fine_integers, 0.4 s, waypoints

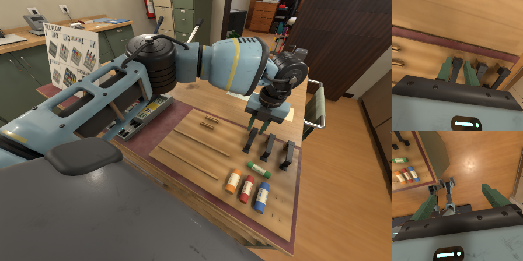R 322 -288 257, 0 0 -100, 0 -100 0, 110. L 574 23 45, 0 0 -100, 1 -100 0, 30. Base. Head 32 49. Camera 191 41 397, 56 35 -75, 52 -85 0
32215,-28816,25748,31414,-5,14,11000,57434,2340,4494,31400,87,6,3003,0,0,0,5511,8505

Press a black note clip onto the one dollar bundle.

32210,-28820,25748,31413,-5,15,11000,57451,2338,4124,31399,87,23,3303,-3,2,0,5490,8503
